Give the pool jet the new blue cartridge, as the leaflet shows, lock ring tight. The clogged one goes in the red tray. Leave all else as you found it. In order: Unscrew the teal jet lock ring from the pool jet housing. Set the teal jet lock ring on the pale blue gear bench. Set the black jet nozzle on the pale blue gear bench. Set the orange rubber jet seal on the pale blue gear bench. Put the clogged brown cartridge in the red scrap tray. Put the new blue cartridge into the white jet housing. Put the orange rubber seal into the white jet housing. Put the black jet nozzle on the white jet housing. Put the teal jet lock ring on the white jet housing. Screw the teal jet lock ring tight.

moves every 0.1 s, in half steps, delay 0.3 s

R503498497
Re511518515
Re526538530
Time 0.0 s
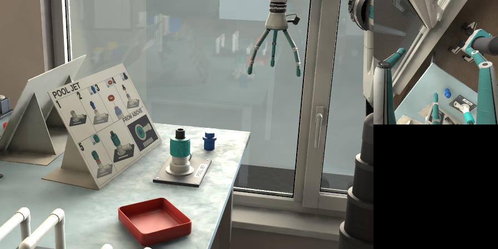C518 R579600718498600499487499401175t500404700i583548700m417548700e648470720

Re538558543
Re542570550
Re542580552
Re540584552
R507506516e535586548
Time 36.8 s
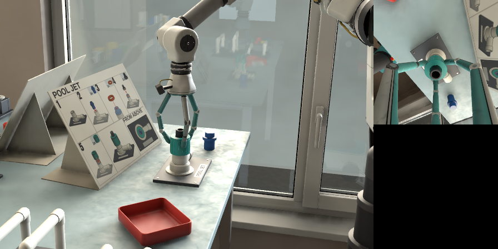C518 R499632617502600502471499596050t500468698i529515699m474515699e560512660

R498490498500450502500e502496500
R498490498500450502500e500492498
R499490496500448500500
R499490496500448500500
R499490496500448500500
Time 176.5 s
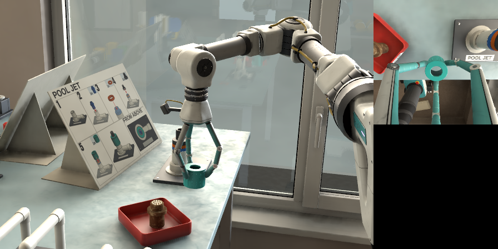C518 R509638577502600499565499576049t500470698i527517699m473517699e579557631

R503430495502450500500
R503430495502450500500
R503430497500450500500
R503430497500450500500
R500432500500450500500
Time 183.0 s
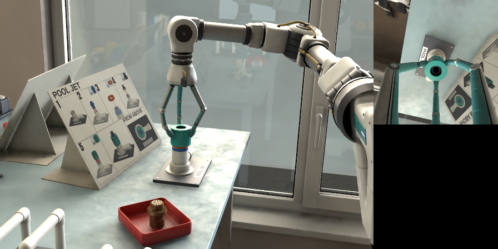C518 R499626617500600502409499542049t500469698i528516699m474516698e586562633

R500508498
R500506498
R503504497
R503504497
hold
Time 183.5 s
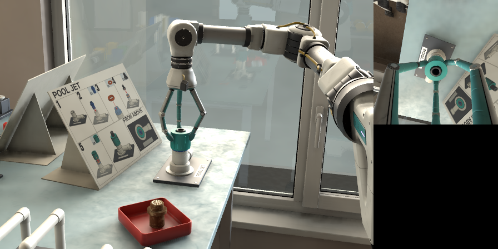C518 R499628617500600502409499542049t500469698i528516699m474516698e586562633

R500500498
hold
Rt500535489i452473478m546471477
hold
hold
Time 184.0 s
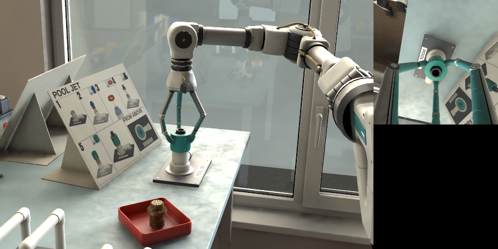C518 R499630617500600502409499542049t500469698i528516699m474516698e586563633

R503500497
R503504497i454472478m548472476
R502506498
R502506498
hold
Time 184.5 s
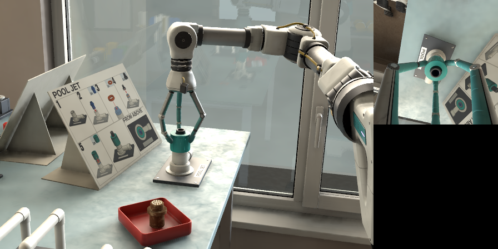C518 R499630617500600502409499542049t500470698i527517699m473515698e586563633

hold
hold
R502500498500504500500
R502500498500508500500
R502500498500516500500
R502500498500522500500
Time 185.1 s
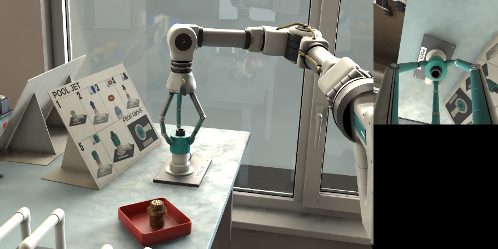C518 R499631617500600502409499542049t500470698i527516699m473516698e586563633

R503500497500530500500
R503500497500538500500
R503500497500544500500
R502500498500548500500
R502500498500550500500
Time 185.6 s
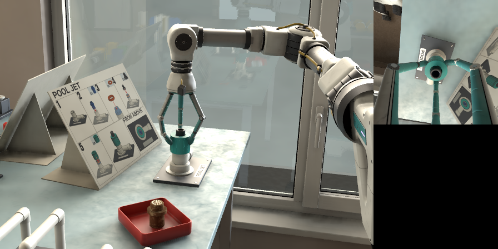C518 R499631617500600502414499551049t500470698i528516699m474516698e586563633

R503500497500550500500
R503500497500552500500
R503498497500552500500e500510502
R502498498500552500500
R502498498500552500500
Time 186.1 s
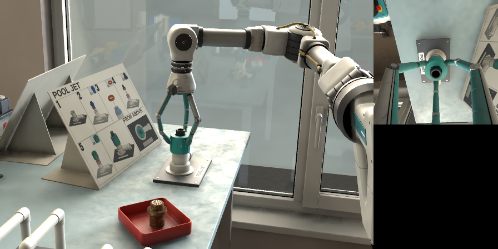C518 R499631617501600502434499575049t500469698i528516699m474516698e586562633

R502498498500550500500
R502498498500550500500
R500498498500550500500
R501500496500552500500i452473478m546471477
R501500496500552500500
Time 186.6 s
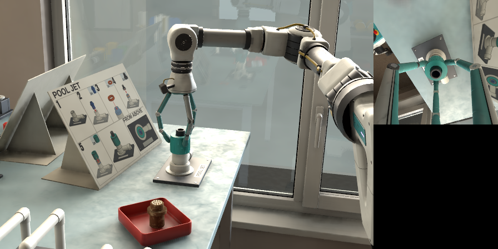C518 R499631616501600502464499593049t500469698i528516699m474516698e586563634

R503500497500550500500
R503500497500550500500
R501500496500550500500
R501500496500550500500
R501500496500550500500
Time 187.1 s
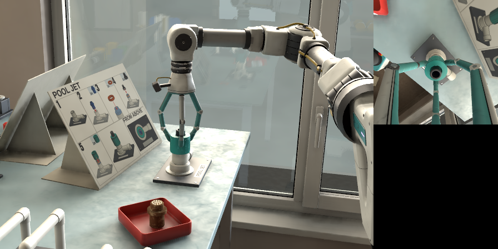C518 R499631616502600501502499600049t500469698i528516699m474516698e586563633

R503498497500550500500
R502498498500550500500
R502498498500550500500
R500498498500550500500e500508502
R500498498500550500500
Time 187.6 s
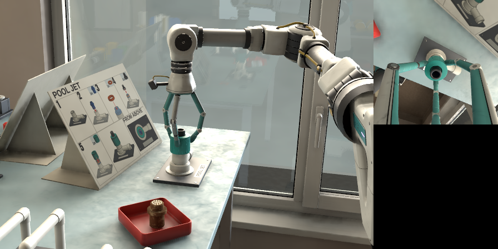C518 R499631615502600500532499595049t500469698i528516699m474516698e586562633

R502500498500550500500
R502500498500548500500
R502500498500546500500
R502500498500540500500
R500500498500534500500
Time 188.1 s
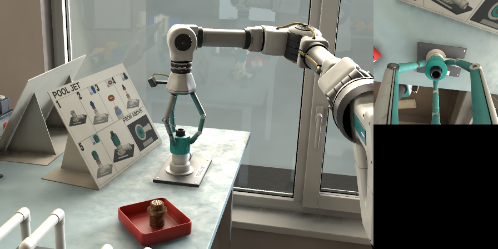C518 R499631615502600499562499578049t500469698i528516699m474516698e586563633

R500500498500528500500
R500498498500520500500
R500498498500512500500
hold
hold
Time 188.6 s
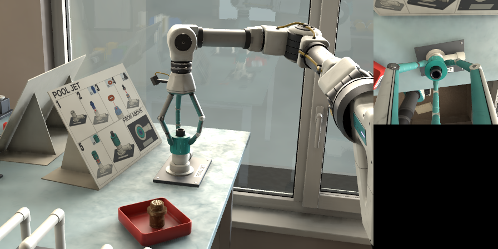C518 R499631615502600499581499559049t500469698i527516699m474516698e586562633

hold
R502500498502506500500
R502500498502510500500
R502500498500518500500
R502500498500524500500
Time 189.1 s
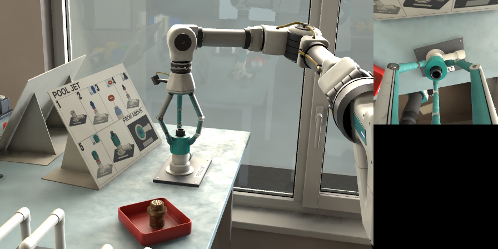C518 R499631615502600499584499554049t500469698i527516699m473516698e586562633

R502500498500532500500
R502498498500540500500
R502498498500546500500
R502498498500550500500
R502498498500552500500
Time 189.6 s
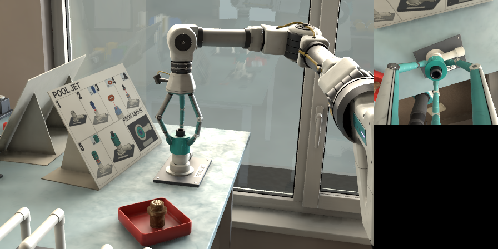C518 R499631615502600499591499541049t500469698i527516699m473516698e586562633

R502498498500552500500
R502498498500552500500e500508502
R500498498500552500500
R502498498500552500500
R502498498502554500500
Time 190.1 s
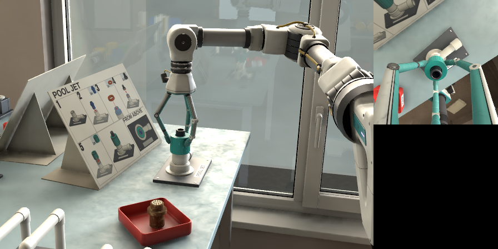C518 R498631614501600498600499505049t500469698i527516699m473516698e586562633

R502498498502554500500
R502498498500552500500
R502498498500552500500
R502498500500552500500
R502498500500552500500
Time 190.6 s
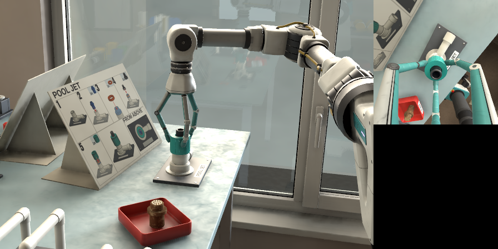C518 R498631614500600498595499469049t500469698i527516699m473516698e586562633

R502498498500554500500
R502498498500554500500
R502498498500554500500
R502498500500552500500e498508502
R502498500500552500500i454471478m547472476
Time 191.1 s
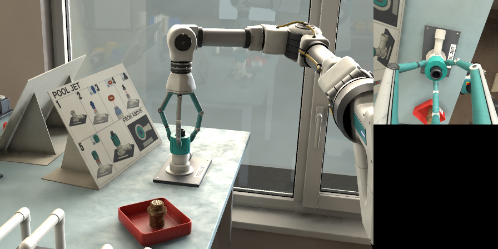C518 R497631615500600498580499440049t500469698i527516699m473516698e586562633

R502500498502552500500
R502498498502552500500
R504498499500552500500
R504498499500552500500
R502498498500554500500
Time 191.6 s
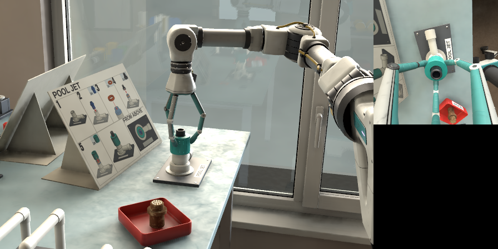C518 R497631615499600498551499414049t500469698i528516699m474516698e586562633

R502498498500554500500
R502498498500554500500
R504498499500552500500
R504498499500552500500
R504498499500552500500
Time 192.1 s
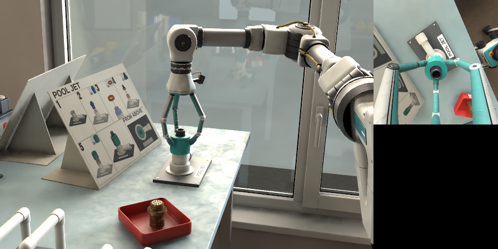C518 R497631615498600499520499402049t500469698i528516699m474516698e586562633

R504498499500552500500
R504498499500552500500
R504498499500552500500e498504500
R504498499500554500500
R504498499500554498500
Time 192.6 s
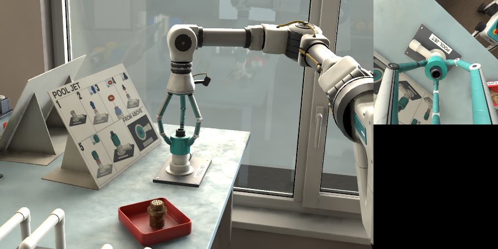C518 R497631616498600499484499401049t500470698i528516699m474516698e586561633

R502498498500554498500
R502498498500552500500
R502496498500552500500i453472477m546470476
R504496499500552500500e500508502
R504496499500552500500
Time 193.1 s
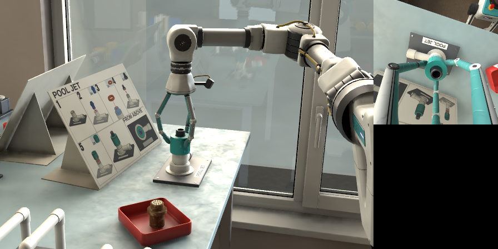C518 R497632616498600500447499416049t500470698i528516699m474516698e586561633

R504496499500550500500
R504496499500548500500
R502496498500542500500
R502496498500536500500
R503496497500528500500
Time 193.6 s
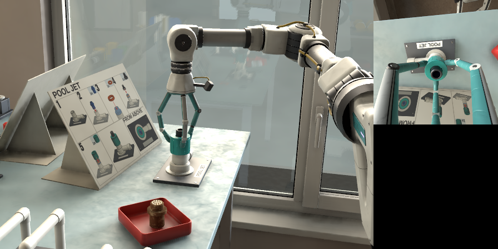C518 R497632617498600500423499436049t500470698i528516699m474516698e586561633

R503496497500520500500
R503496497500512500500
hold
hold
hold
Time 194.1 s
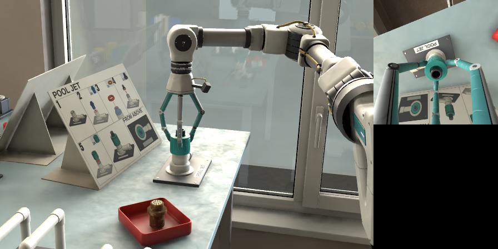C518 R497632617498600501411499455049t500470698i528516699m474516698e586561633

hold
Rt500518496i475485492m525484491
Rt500501500i500500501m500500501
Rt500499500i501500500m499500500
R502498498t500499500i501500500m499500500
R502498498t500498499i501500499m499500499
Rt500498500i502501500m499501500
Rt500492501i507503500m493504501
Rt500492501
hold
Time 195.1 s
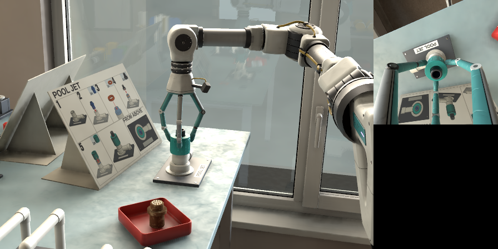C518 R498632617498600501410499456055t500467698i530518699m471517699e586561633

hold
Rm499500500
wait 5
R503496497502488500500
R503496497502474500500
R501496496500454500500
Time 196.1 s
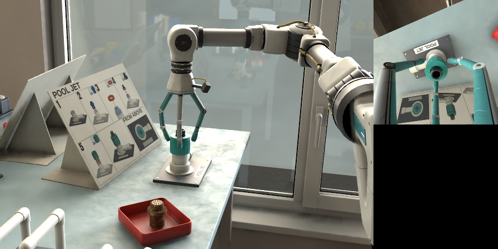C518 R498632617498600501410499456071t500458699i537521699m464521699e586561633

R500498498500436500500
R500498498500414500500
R502498498500398500500e500508502
R502496498500382500500
R502498498500370500500
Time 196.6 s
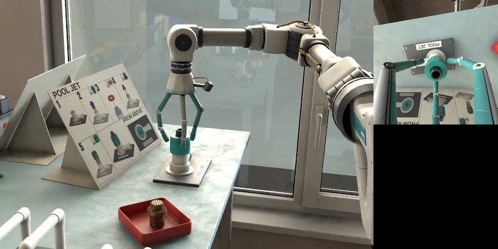C518 R497632617498600500429499430071t500458699i537521699m464521699e586561633

R502498498500364500500
R503498497500360500500
R503496497500360500500e502510502
R503496497500358500500
R502498498500358502500
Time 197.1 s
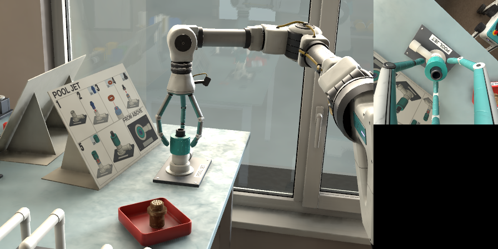C518 R497632616499600499507499400071t500458699i537521699m464521699e586561633

R502498498500358502500
R502496498500360502500
R503496497502360500500
R503496497502360500500e498508502
R501496496500358500500
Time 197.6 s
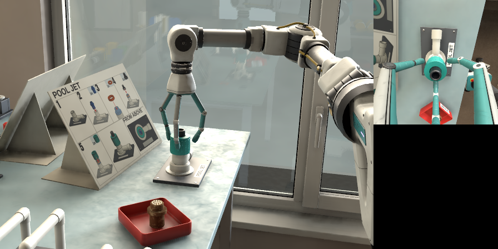C518 R498632615500600498581499441071t500458699i537521699m464521699e586562633

R502498498500358500500
R500498498500360500500
R500498498500360500500
R500496498500360500500
R502496498500358500500e500508502
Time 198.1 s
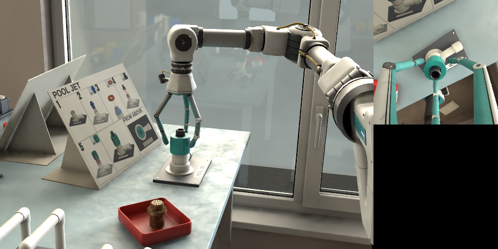C518 R499632615502600499591499542071t500458699i537521699m464521699e586563633

R503496497500358502500
R503498497500358500500
R502498498500360500500
R500496498500360500500
R500496498500360500500
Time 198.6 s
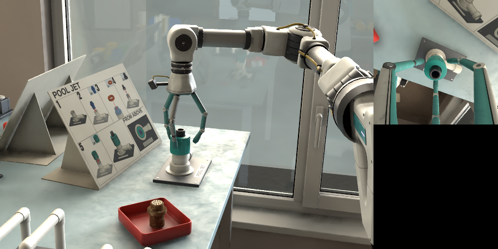C518 R500632616502600501517499599071t500458699i537521699m464521699e586563634

R502496498500364500500e500508502
R503496497500372500500
R503498497500388500500
R502496498500404500500
R502496498500426500500
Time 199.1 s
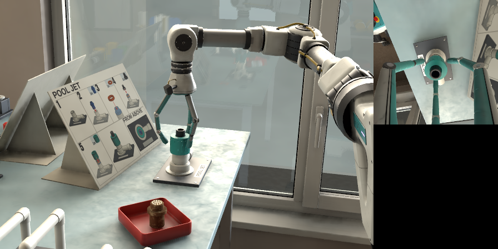C518 R499631617501600502437499578071t500458699i537521699m464521699e586563633

R502496498500444500500
R502498498500466500500
R503498497500482500500
hold
hold
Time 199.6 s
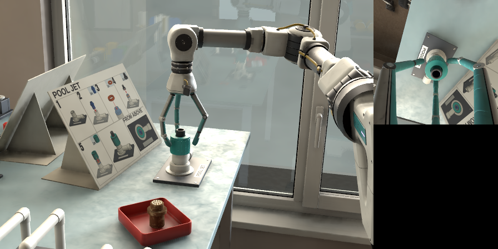C518 R499631617500600502405499531071t500458699i537521699m464521699e586563634

R500496498
hold
Rt500502500i498499500m502499500
Rt500508500i493496500m507496500
R503498497t500511500i490494500m510494500
Rt500511500i490494500m510494500
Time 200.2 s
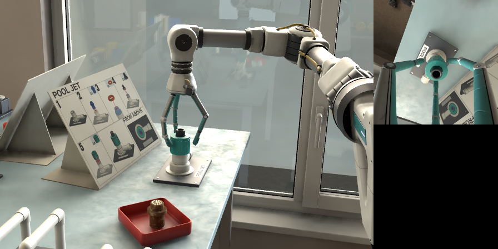C518 R499631617500600502403499526071t500458699i537521699m464521699e586563634

Rt500502500i496498499m504498499
Rt500515496i478487493m521488493
Rt500530490i460476484m539477484
Rt500537486i452472478m547473478
hold
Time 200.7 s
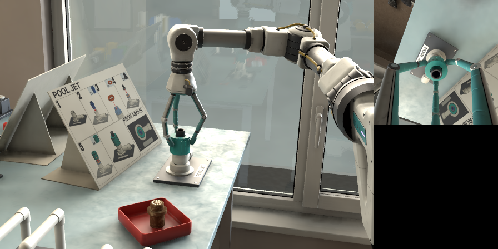C518 R499631617500600502403499526054t500468699i530518699m471517700e586563634

Ri453471478
Rt500534488
hold
hold
hold
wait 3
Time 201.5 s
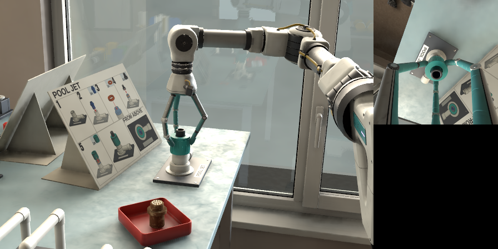C518 R499632617499600502403499526050t500470698i529517699m473516699e586563634

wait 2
R502496498500504500500
R502496498500510500500
R502496498500518500500
R500496498500524500500
R501496496500532498500
R501496496500538498500i451473478
R501496496500544500500
R501496496500548500500
